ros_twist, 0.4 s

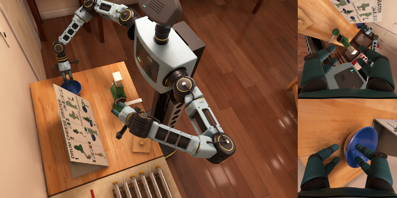R 439 -335 49, 9 53 -84, 14 83 54, 38, tips 19 -28 131, 19 27 131, -19 28 131, -19 -28 131. L 331 176 401, -5 -68 -73, 52 -64 57, 53, tips 18 34 131, 19 -35 131, -19 -34 131, -19 34 131. Base. Camera 548 602 1301, -33 -41 -85, -86 51 8

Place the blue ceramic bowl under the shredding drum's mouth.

right_twist: {linear: {x: 0.001, y: 0.001, z: -0.001}, angular: {x: 0.00, y: 0.00, z: 0.00}}
right_gripper: {position: 0.034}
right_thumb: {thumb_x: 0.000, thumb_y: -0.008, thumb_z: 0.003}
right_index: {index_x: 0.000, index_y: 0.016, index_z: 0.004}
right_middle: {middle_x: 0.000, middle_y: 0.014, middle_z: 0.004}
right_ring: {ring_x: 0.000, ring_y: -0.014, ring_z: 0.005}
left_twist: {linear: {x: 0.000, y: 0.000, z: 0.000}, angular: {x: 0.00, y: 0.00, z: 0.00}}
left_gripper: {position: 0.053}
left_thumb: {thumb_x: 0.000, thumb_y: 0.000, thumb_z: 0.000}
left_index: {index_x: 0.000, index_y: 0.000, index_z: 0.000}
left_middle: {middle_x: 0.000, middle_y: 0.000, middle_z: 0.000}
left_ring: {ring_x: 0.000, ring_y: 0.000, ring_z: 0.000}
cmd_vel: {linear: {x: 0.000, y: 0.000}, angular: {z: 0.000}}
